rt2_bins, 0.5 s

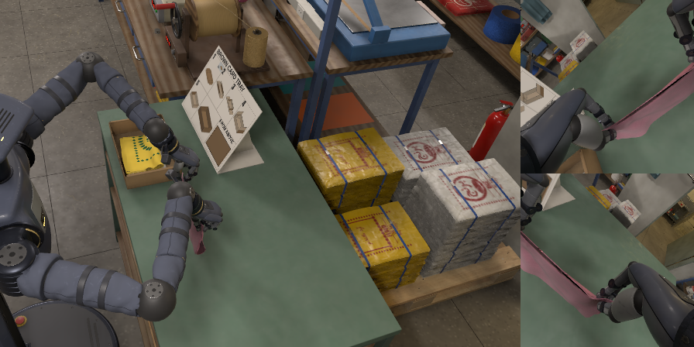R 561 -82 992, -11 2 -99, 98 17 -11, 0, tips 15 34 125, 25 47 125, 5 48 124, -10 43 56, -22 42 51. L 555 115 993, -11 -3 -99, -99 11 11, 0, tips 13 -33 125, 18 -47 124, 8 -47 124, -10 -43 56, -22 -42 51. Base. Camera 245 -1033 2270, 31 62 -72, 93 -34 11

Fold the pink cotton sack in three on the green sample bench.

0 100 128 133 129 136 128 255 128 128 128 128 128 128 128 128 128 128 128 128 128 128 128 100 128 132 127 136 126 255 128 128 128 128 128 128 128 128 128 128 128 128 128 128 128 128 128 128
